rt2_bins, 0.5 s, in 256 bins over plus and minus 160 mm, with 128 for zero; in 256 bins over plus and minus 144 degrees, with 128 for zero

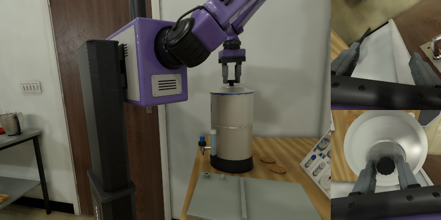R 391 -128 368, 0 0 -100, -85 53 0, 40. L 325 385 312, 0 0 -100, 0 100 0, 94. Base. Camera -271 -642 398, 53 83 -17, 84 -55 -6

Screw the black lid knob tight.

0 128 128 128 128 128 153 147 128 128 128 128 128 128 0 128 128 128
